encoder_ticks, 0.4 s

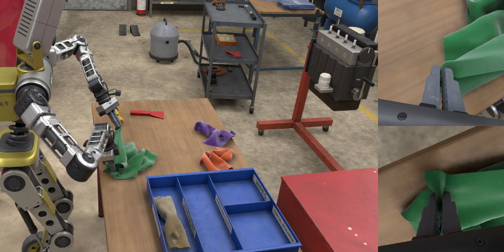R joints 51 49 -82 126 47 -77 -95, 345 -127 27, 21 14 -97, 11 98 17, 6. L joints 88 58 -117 132 38 -46 57, 390 134 91, 45 -35 -82, -62 -79 0, 5. Torso joints 429. Base. Camera 224 -1705 1130, 24 84 -49, 97 -23 7
2631,2600,1115,3481,2583,1177,966,6,3047,2708,718,3551,2482,1522,2695,5,429,0,0,2048

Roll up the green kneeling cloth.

2636,2599,1117,3479,2593,1170,963,26,3048,2709,719,3551,2483,1521,2695,7,429,0,0,2048
